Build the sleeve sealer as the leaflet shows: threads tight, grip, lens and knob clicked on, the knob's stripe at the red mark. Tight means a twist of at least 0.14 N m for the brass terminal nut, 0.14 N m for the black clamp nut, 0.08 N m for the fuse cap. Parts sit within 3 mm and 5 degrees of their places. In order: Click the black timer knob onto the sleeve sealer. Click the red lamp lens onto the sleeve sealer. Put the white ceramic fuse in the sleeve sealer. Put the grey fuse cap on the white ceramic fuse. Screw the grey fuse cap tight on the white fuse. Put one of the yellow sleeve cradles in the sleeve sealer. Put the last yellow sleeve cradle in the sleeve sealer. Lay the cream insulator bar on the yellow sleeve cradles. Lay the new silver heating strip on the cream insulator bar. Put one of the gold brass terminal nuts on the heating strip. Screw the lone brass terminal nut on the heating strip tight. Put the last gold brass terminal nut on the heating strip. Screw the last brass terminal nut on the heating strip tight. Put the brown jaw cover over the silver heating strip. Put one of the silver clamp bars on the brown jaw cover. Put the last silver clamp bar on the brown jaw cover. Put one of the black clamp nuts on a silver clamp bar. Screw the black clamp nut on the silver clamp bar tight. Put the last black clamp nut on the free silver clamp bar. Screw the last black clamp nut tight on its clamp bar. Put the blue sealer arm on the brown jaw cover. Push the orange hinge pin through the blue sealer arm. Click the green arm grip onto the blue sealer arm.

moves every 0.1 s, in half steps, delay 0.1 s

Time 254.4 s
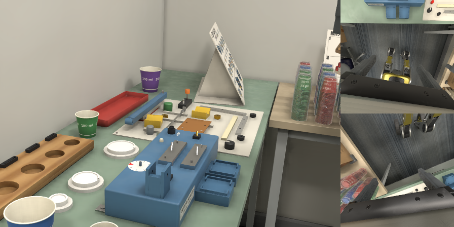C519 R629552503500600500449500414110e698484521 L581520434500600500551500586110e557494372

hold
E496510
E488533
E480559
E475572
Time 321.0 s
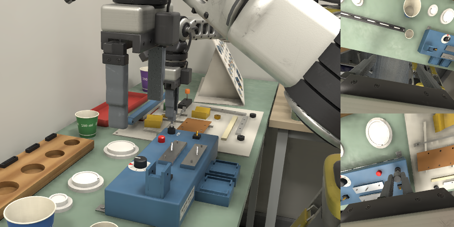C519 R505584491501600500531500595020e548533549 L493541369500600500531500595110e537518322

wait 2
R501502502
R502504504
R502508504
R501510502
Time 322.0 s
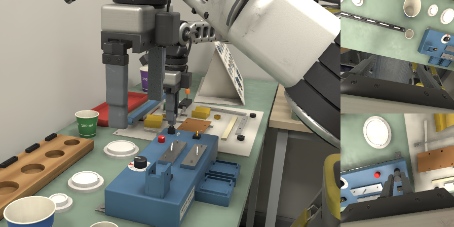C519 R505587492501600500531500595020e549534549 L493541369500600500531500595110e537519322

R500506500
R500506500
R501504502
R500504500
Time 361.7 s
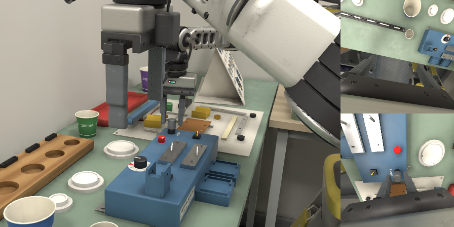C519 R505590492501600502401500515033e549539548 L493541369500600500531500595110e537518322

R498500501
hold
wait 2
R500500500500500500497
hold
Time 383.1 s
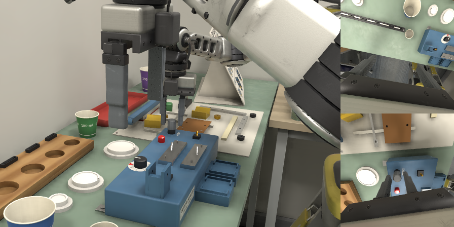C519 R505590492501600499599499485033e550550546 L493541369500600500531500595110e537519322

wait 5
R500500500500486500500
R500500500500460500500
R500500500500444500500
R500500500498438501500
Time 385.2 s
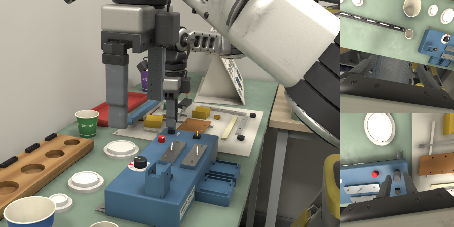C519 R505590492502600499514501599033e550545547 L493541369500600500531500595110e537518322

R500500500500438500500
R500500500498438501500
R500500500498438501500
R501500502498438501500
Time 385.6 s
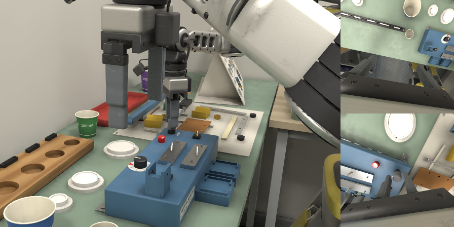C519 R505590492502600499469502595033e549544548 L493541369500600500531500595110e537518322

R500500500498436501500
R500500500500436500500
R500500500500438500500
R500500500498438501500
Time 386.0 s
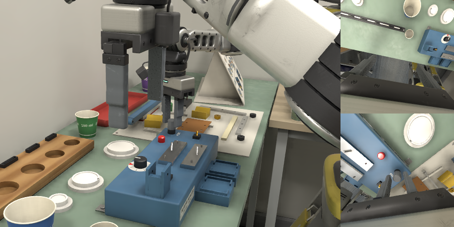C519 R506590492502600500429502571033e549543548 L493541369500600500531500595110e537518322

R500500500498436501500
R500500500500436500500
R499500498499438498500
R500500500499452498500
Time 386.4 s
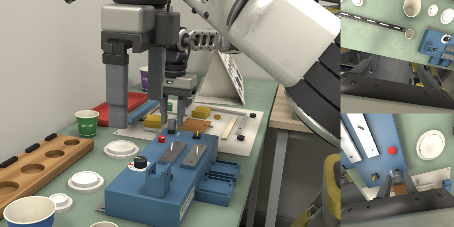C519 R506590492502600500405502531033e549541548 L493541369500600500531500595110e537518322

R500500500498476501500
hold
R500500500500500500500
hold
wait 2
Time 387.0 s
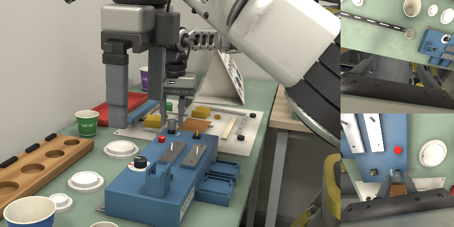C519 R505590492503600500401503515033e549541548 L493541369500600500531500595110e537518322

hold
R500498500500500500497
hold
R500500500500500500497
hold
R500500500500500500497
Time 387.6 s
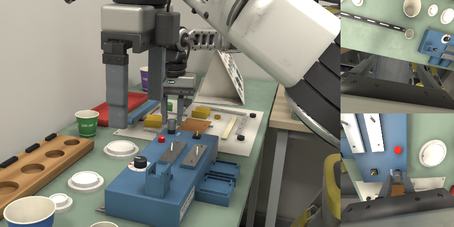C519 R505590492503600500401503515027e549541548 L493541369500600500531500595110e537518322

R500500500
R500500500500500500497
hold
R500500500500500500497
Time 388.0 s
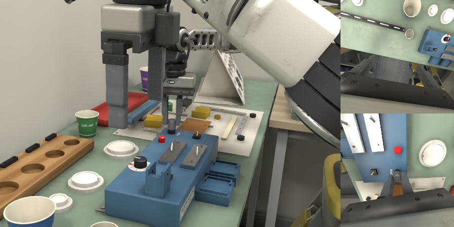C519 R505590492503600500401503515021e549541548 L493541369500600500531500595110e537518322

hold
R500500500500500500497
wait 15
R500500500500518500500
R500500500500550500500
R500500500502572499500
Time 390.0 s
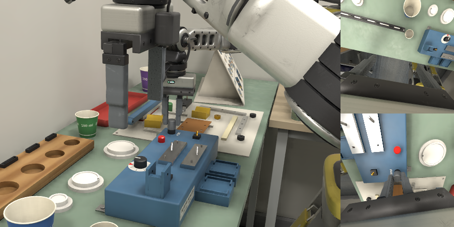C519 R505590492502600500402502520021e549541548 L493541369500600500531500595110e537518322

R500500500502580499500
R500500500502582499500
R500500500502582499500
R500500500502582499500
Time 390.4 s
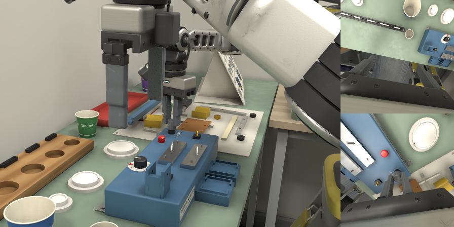C519 R505590492502600499428502569021e549542548 L493541369500600500531500595110e537518322

R500500500502582499500
R500500500502580499500
R500500500502580499500
R500500500502582499500
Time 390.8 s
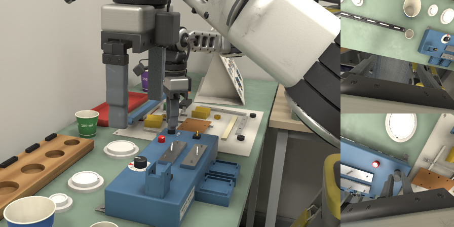C519 R505590492502600499479502598021e550544548 L493541369500600500531500595110e537518322

R500500500502582499500
R500500500503582501500
R500500500503582501500
R500500500499472498500
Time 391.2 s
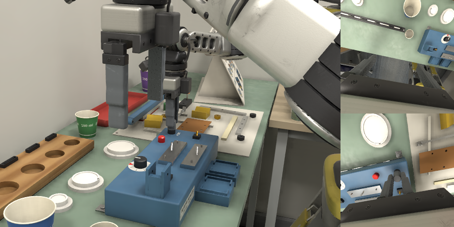C519 R505590492502600499538501593021e550546547 L493541369500600500531500595110e537518322

hold
hold
hold
hold
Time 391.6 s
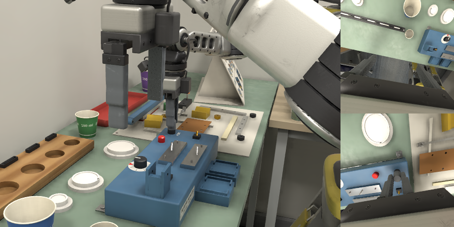C519 R506590492503600499526501596021e550546547 L493541369500600500531500595110e537518322

R500500500500500500512
hold
hold
hold
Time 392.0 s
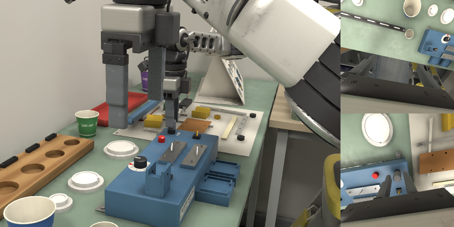C519 R506590492503600499526501596033e550546547 L493541369500600500531500595110e537519322

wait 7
R500500500500488500500
R500500500500464500500
R500500500498444501500
R500500500498438501500
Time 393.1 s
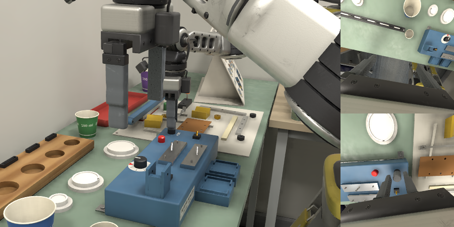C519 R506590492503600499509501600033e550545547 L493541369500600500531500595110e537518322

R500500500500438500500
R500500500500438500500
R500500500498436501500
R500500500497436499500
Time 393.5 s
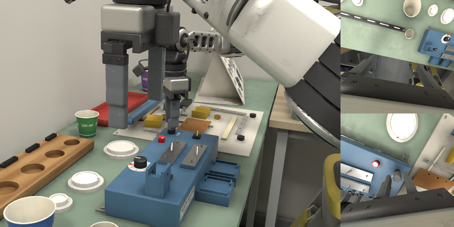C519 R505590492503600500464501593033e549544547 L493541369500600500531500595110e537518322

R500500500499438498500
R500500500500450500500
R500500500500472500500
hold
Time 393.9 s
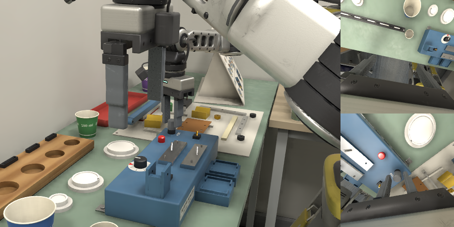C519 R506590492503600500430502572033e549543547 L493541369500600500531500595110e537518322

hold
hold
R501500502
hold
hold
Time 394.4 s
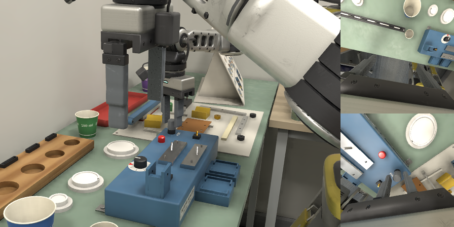C519 R506590492504600500429502571033e549543547 L493541369500600500531500595110e537518322

hold
R500500500498500501497
hold
R500500500500500500497
hold
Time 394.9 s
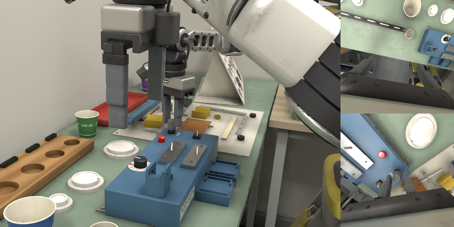C519 R506590492503600500429503571027e549543548 L493541369500600500531500595110e537518322

R499500498500500500497
hold
R500498500500500500497
hold
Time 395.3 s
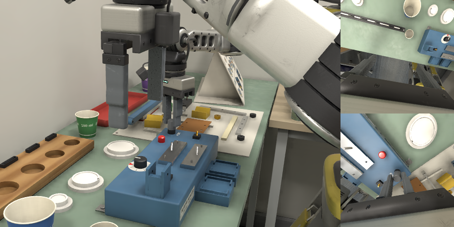C519 R506590492503600500429503571021e549543548 L493541369500600500531500595110e537519322

R500500500500500500497
hold
R500500500500500500497
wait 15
R500500500500504500500
R500500500500514500500
R500500500500520500500
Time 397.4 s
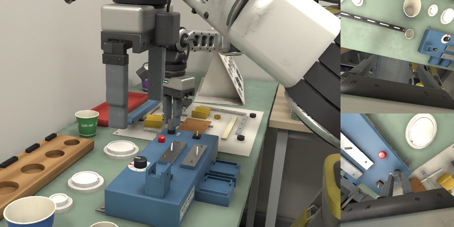C519 R506590492503600500431502572021e549543548 L493541369500600500531500595110e537519322

R500500500500496500500
hold
hold
hold
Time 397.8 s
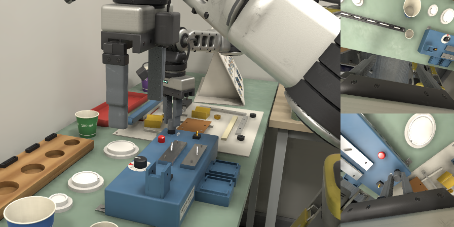C519 R506590492503600500431502573021e549543548 L493541369500600500531500595110e537518322

hold
R500500500500500500512
hold
hold
hold
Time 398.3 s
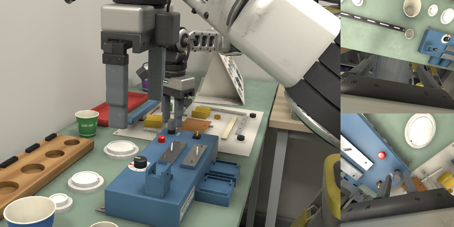C519 R506590492503600500431502573033e549543548 L493541369500600500531500595110e537519322

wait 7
R500482500500500500539
R499464503500502500500
R495458516500508500500
R491466534500516500500
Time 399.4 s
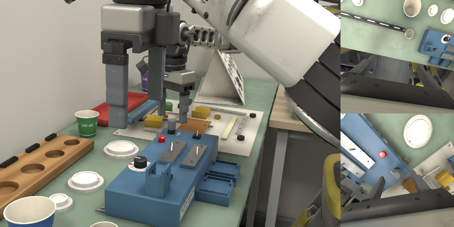C519 R505584493503600500433502574072e549540548 L493541369500600500531500595110e537518322

R485482553500526500500
R484498565500530500500
R484504567500532500500
R484504567501532502500
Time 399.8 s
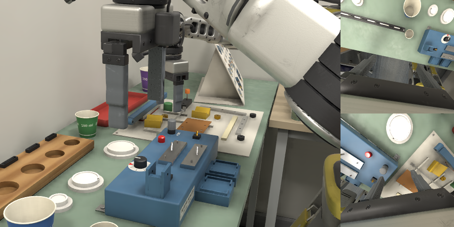C519 R502582504502600499447502585072e553539552 L493541369500600500531500595110e537519322

R484504567501532502500
R484506567501532502500
R482504568501534502500
R481502567500534500500
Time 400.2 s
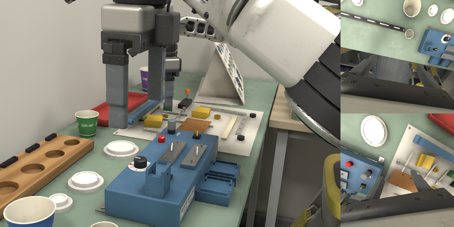C519 R499583518501600499469501595072e558538556 L493541369500600500531500595110e537519322

R483504566502532499500
R482506564503532501500
R483506566501532502500
R484506565501532502500
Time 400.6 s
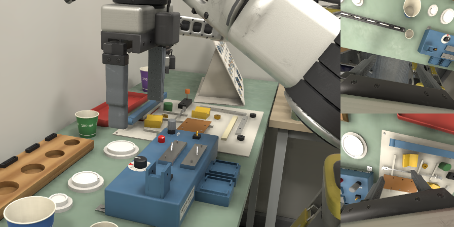C519 R495584532501600500493501600072e561538558 L493541369500600500531500595110e537519322

R487520557501528502500
R488536545501522502500
R492550527
R497556511500504500500
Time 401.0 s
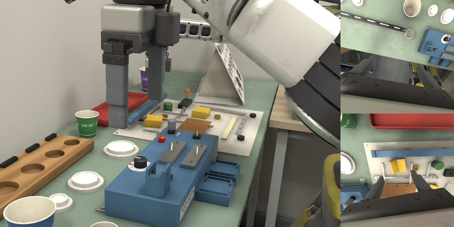C519 R492589543500600499512501599072e563539559 L493541369500600500531500595110e537519322

R499548503
R499534498
R501520497
R501512497
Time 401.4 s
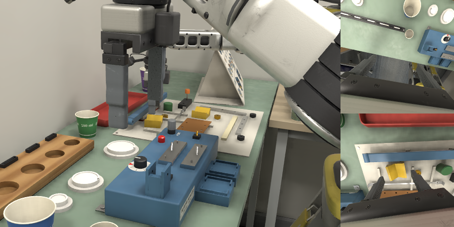C519 R492599544500600499512501599072e563543558 L493541369500600500531500595110e537519322

hold
hold
hold
R500508500
R500518500
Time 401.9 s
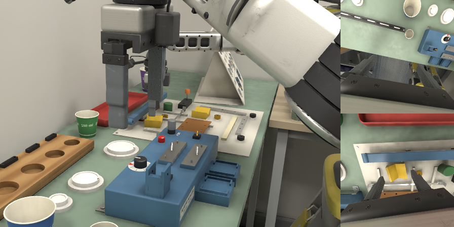C519 R492600544500600499512501599072e563543558 L493541369500600500531500595110e537519322

R499530498
R498532496
R499528498
R501518502
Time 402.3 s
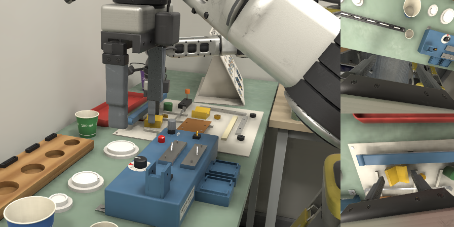C519 R492606543500600499512501599072e562545557 L493541369500600500531500595110e537518322

R500510500
R502506499
hold
hold
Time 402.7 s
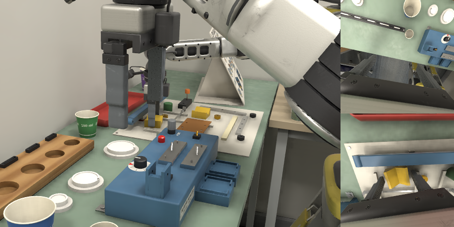C519 R492608543500600499512501599072e562547557 L493541369500600500531500595110e537518322

hold
R500500500500500500460
R500500500500500500460
R500500500500500500460
R500500500500500500490
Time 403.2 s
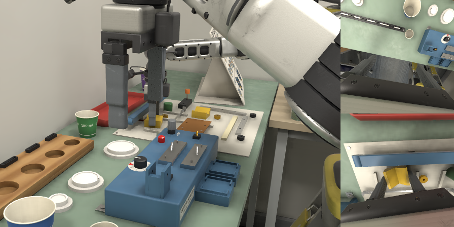C519 R492608543500600499512501599055e563547557 L493541369500600500531500595110e537518322

R500500500500500500490
R500500500500500500490
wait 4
R498480501
R498458501
R497432499
R498416496
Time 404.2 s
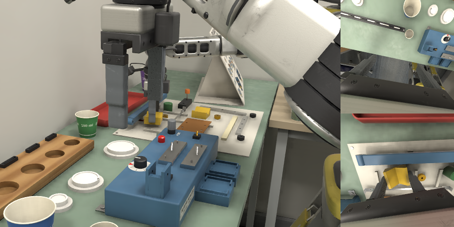C519 R492604544500600500512500599055e563545557 L493541369500600500531500595110e537518322

R500410491
R505416484
R514434463500502500500
R525454440500504500500
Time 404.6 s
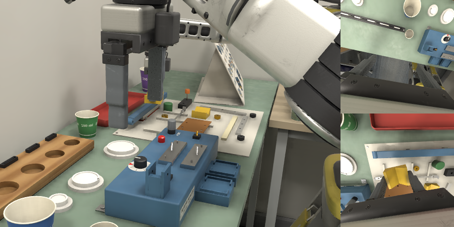C519 R492584541500600500512500599055e562537559 L493541369500600500531500595110e537518322

R528476424502504499500
R530490419500504500500
R532500415499504498500
R532502415499504498500
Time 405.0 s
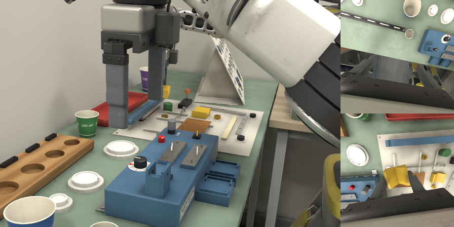C519 R498579527499600500515500599055e561537558 L493541369500600500531500595110e537518322

R532502415499504498500
R532502415500504500500
R534500414500504500500e474498480
R533500412500504500500e469482480
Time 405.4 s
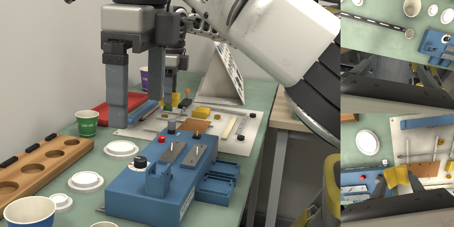C519 R504580509500600500518500598055e557539555 L493541369500600500531500595110e537518322

R531498413500504500500e464482474
R531500413499504498500e461496469
R532500415497504499500
R533502417498506501500e461494460
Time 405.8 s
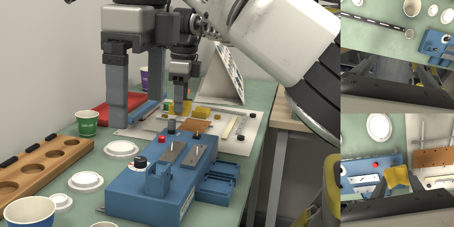C519 R511580490500600501521499598055e550537550 L493541369500600500531500595110e537519322

R530500416500506500500e457480453
R529500414e454484443
R529498414500504500500
R532496415500504500500
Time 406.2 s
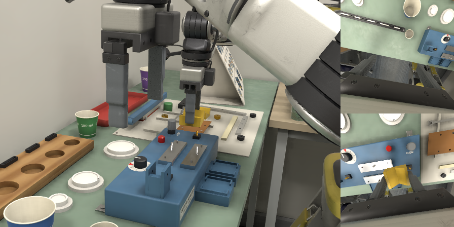C519 R518580472500600501525499597055e540534540 L493541369500600500531500595110e537518322

R532496415500504500500
R534500414497504499500
R531504413497506499500
R530512419
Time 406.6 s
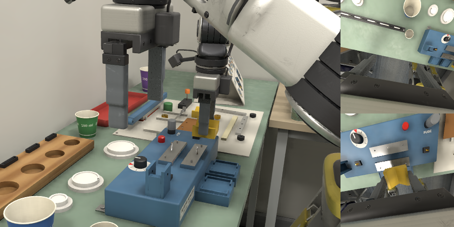C519 R525579454500600501528500596055e532535525 L493541369500600500531500595110e537518322

R524536433500504500500
R515558451
R508568476
R503566492
